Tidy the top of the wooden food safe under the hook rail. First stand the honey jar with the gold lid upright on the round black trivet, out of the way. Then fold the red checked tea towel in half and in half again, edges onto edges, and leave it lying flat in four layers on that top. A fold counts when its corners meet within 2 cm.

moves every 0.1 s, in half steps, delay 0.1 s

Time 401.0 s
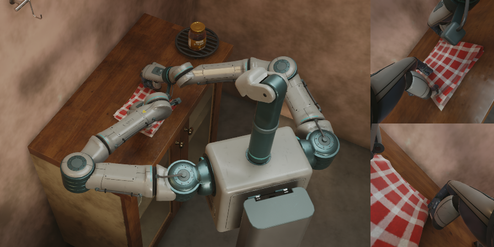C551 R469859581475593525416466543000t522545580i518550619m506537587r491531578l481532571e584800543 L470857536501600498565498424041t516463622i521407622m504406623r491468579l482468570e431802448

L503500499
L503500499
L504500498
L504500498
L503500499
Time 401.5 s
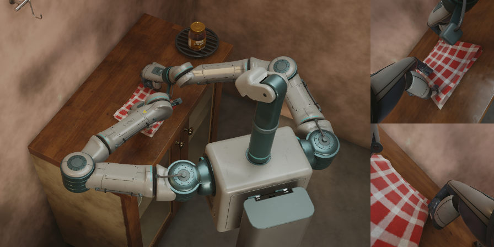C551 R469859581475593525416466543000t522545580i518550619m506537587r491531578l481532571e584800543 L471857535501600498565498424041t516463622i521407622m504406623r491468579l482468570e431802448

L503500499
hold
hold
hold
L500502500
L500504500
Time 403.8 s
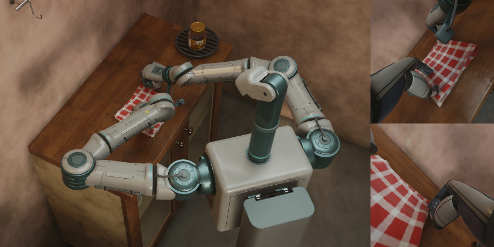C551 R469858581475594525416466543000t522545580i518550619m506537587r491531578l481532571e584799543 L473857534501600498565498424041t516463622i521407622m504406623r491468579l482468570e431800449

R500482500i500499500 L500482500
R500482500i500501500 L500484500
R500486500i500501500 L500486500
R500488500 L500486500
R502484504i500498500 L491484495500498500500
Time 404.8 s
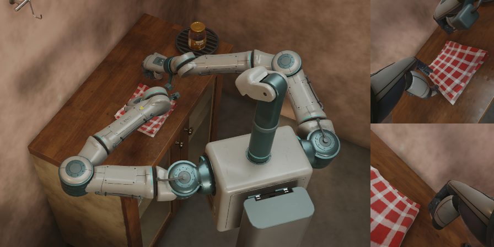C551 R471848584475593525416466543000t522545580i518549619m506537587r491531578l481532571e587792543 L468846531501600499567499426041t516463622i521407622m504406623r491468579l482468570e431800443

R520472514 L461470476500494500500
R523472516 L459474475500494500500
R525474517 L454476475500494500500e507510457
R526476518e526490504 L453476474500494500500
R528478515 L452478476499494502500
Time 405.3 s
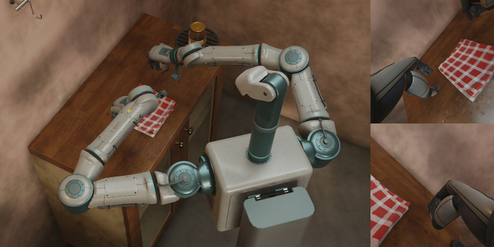C551 R477839588475593526416466543000t522545580i518550619m506537587r491531578l481532571e593787543 L456837524501600499572499430041t516463622i521407622m504406623r491468579l482468570e433804428

R532480517 L452480476499494502500
R532478517 L452482476500494500500
R531486514 L453486477502494501500e511510467
R528486515 L455488478501494503500
R527488514 L459492480499496502500
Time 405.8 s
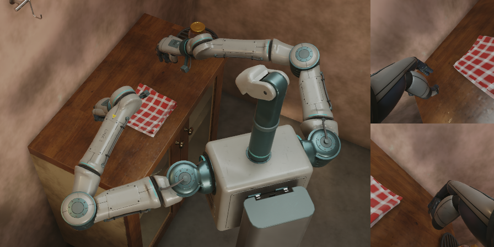C551 R485835592475593526416466543000t522545580i518550619m506537587r491531578l481532571e599785543 L444833518501600500575499434041t516463622i521407622m504406623r491468579l482468570e435808421

R526490511 L463492485500496500500
R521494508 L471496487500496500500
R511496504 L484498492
hold
hold
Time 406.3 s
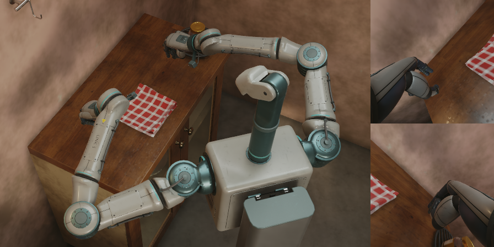C551 R491832595475593525416466543000t522545580i518550619m506537587r491531578l481532571e604784543 L435831514500600500577500437041t516463622i521407622m504406623r491468579l482468570e438810416

Ri500498500
Rt499499507i499506502m500501503r500500501
Rt497490526i499523504m499511518r499504515l499501505
Rt495466540i501543503m497539534r497523536l497512523
Rt494449533i503541499m499560531r497549541l493540534
Rt497458516i502527497m501554516r498561526l492558524
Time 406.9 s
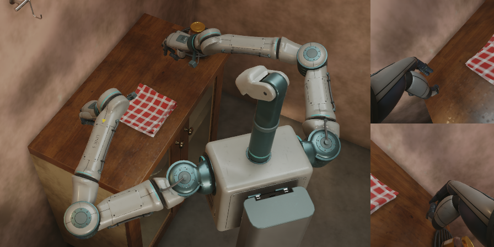C551 R491832595475593525416466543010t519536606i517572623m505550607r490537596l478534579e604784543 L435831514500600500577500437041t516463622i521407622m504406623r491468579l482468570e437810416

Ri503515497m499531503r499551506l496550507
Rt499490500i502508498m499513499r500524498l497531494
Rt499495500r500512497
R502498501l499508496 L500498500t499517501i503509501m502510500
R509492496l500504498 L497492498t499539500i503497500m502498500
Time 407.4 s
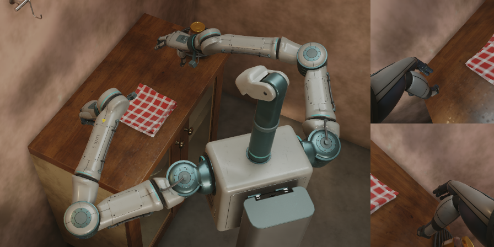C551 R491832595475594525416466543093t515491622i521603619m504605623r488603620l472599600e604784543 L435831514500600500577500437042t516463622i521407622m504406623r491468579l482468570e437810416

R517482491 L496482495t500543500i502487497m502487500
R524476487 L496476491t500531498
R530474485 L495472490
R531470484e536488494 L492470490
R533468485 L490468489
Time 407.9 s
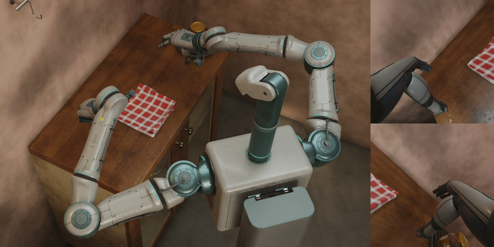C551 R496827592475593526416466543093t515490622i521603619m504605623r488606620l472602598e610781542 L434827512500600500577500437093t515509622i524397619m507396623r491468579l482468570e438810416

R533468485 L491468488
R533470485 L493468489
R533470485 L493468489
R530470485 L493470491
R524474487 L495476492
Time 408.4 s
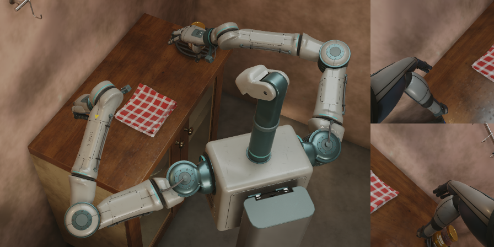C551 R505819588475593526416466543093t515490622i521603619m504605623r488606620l472602598e620777539 L432818509500600500577500437093t515510622i524396619m507395623r491468579l482468570e437809416

R518482490 L495482492
R510490495 L496490495
hold
hold
hold
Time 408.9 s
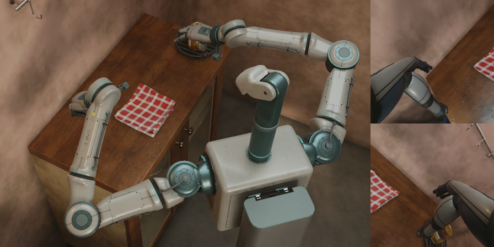C551 R509814585475593525416466543093t515490622i521603619m504605623r488606620l472602598e624776537 L431814508500600500577500437093t515510622i524396619m507395623r491468579l482468570e437809417

hold
hold
hold
hold
hold
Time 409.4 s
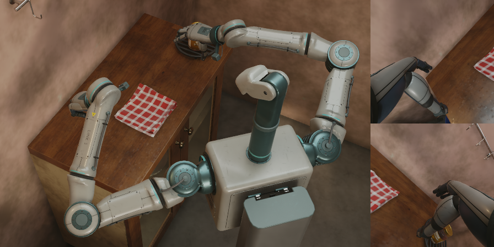C551 R509814586475593525416466543093t515490622i521603619m504605623r488606620l472602598e624776537 L431814508500600500577500437093t515510622i524396619m507395623r491468579l482468570e437809417

hold
hold
hold
hold
hold
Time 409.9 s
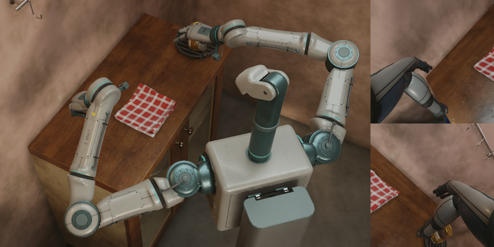C551 R509814586475594525416466543093t515490622i521603619m504605623r488606620l472602598e624776537 L431814508500600500577500437093t515510622i524396619m507395623r491468579l482468570e437809417

done
